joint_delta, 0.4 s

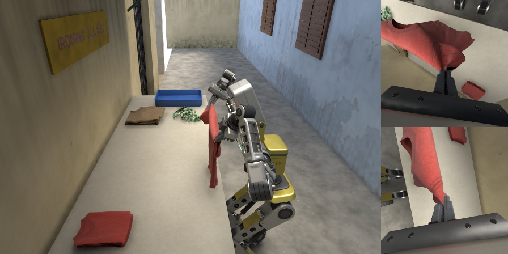R joints 153 59 -79 115 -52 98 -25, 269 -180 355, 54 31 -78, 82 1 57, 3. L joints 135 63 -62 111 -48 102 -107, 268 197 354, 41 -45 -79, 9 88 -46, 3. Torso joints 232. Base. Camera 428 1203 923, -3 -89 -45, -100 4 -1

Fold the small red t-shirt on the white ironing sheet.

R425501469500421445454503 L443493467506403461441503 T501 B500500500
